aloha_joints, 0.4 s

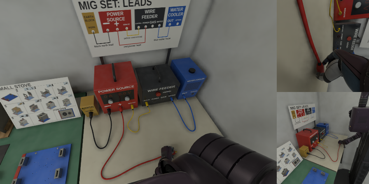R joints -40 11 -15 103 -65 -64 49, 167 -278 16, -17 -69 -71, 97 -24 0, 11, tips 13 23 104, 13 56 106, 6 36 62, -9 34 56, -18 33 50. Torso joints 891. Base. Head -27 50. Camera 117 -37 758, 57 -29 -77, -45 -89 0
[-0.690, 0.196, -0.269, 1.789, -1.132, -1.124, 0.856, 0.13, 0.013, 0.023, 0.104, 0.013, 0.056, 0.106, 0.006, 0.036, 0.062, -0.009, 0.034, 0.056, -0.018, 0.033, 0.050, 0.891, 0.000, 0.000, 0.000, -0.471, 0.873]

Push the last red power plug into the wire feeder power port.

[-0.690, 0.196, -0.269, 1.789, -1.132, -1.124, 0.856, 0.00, 0.015, 0.041, 0.098, 0.016, 0.039, 0.100, 0.006, 0.036, 0.059, -0.009, 0.034, 0.052, -0.017, 0.033, 0.048, 0.891, 0.000, 0.000, 0.000, -0.470, 0.873]
